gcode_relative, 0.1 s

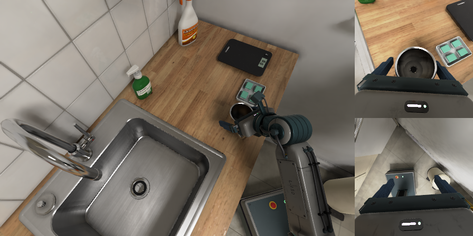R 474 -240 941, 0 0 -100, 0 -100 0, 110. L 578 358 980, 62 17 -77, 26 -97 0, 110. Camera 364 609 1524, 43 -7 -90, -23 -97 -3

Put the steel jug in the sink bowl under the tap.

T2 G91 G1 X0.0 Y0.1 Z0.0 A-0.1 B0.1 C0.0 S69.7
